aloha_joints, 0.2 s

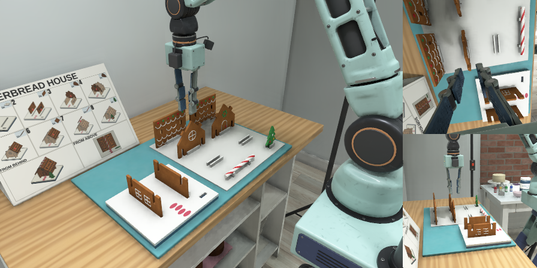R joints 5 25 6 91 -3 64 88, 543 1 193, 0 0 -100, -100 -8 0, 28. Torso joints 373. Base. Camera -48 572 579, 59 -63 -51, -74 -68 -2
[0.083, 0.443, 0.113, 1.593, -0.053, 1.108, 1.530, 0.20, 0.373, 0.000, 0.000, 0.000]

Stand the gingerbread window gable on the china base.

[0.090, 0.477, 0.085, 1.597, -0.052, 1.070, 1.580, 0.20, 0.373, 0.000, 0.000, 0.000]
